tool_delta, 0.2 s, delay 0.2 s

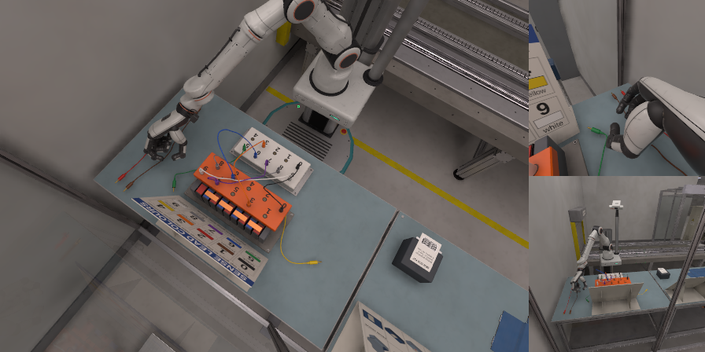R -305 1027 436, 0 81 -59, -99 -7 -10, 13, tips 24 43 155, 25 91 157, 9 62 106, -14 57 94, -30 56 85. Base. Camera 1113, 5 94 35, 100 -5 0

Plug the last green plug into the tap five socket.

R496497519511495496499t500500500i500500500m500500500r500500499l501500500 B500500500
